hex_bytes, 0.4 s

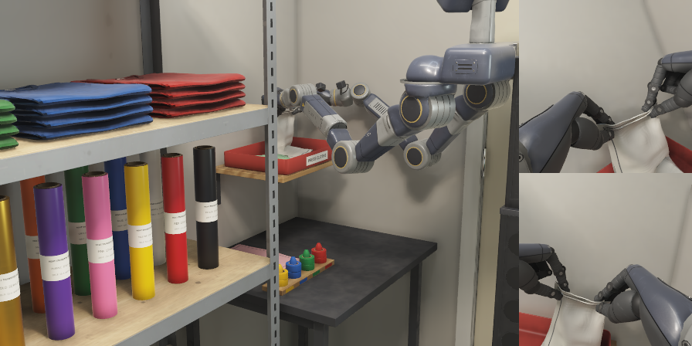R 115 287 2239, -78 62 -5, -53 -62 57, 0, tips 16 38 125, 26 47 125, 5 47 125, -10 43 56, -22 42 51. L 47 288 2172, -16 74 65, 53 62 -58, 0, tips 15 -39 125, 23 -50 126, 7 -51 125, -10 -43 56, -22 -42 51. Base. Camera 1490, 0 22 97, 100 2 0

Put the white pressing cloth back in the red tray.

71E7C393F7C07FD7C2FFF80080080080080080080080080080080080080080080079583C9568537FF81FFF8800800800800800800800800800800800800800800800800800800
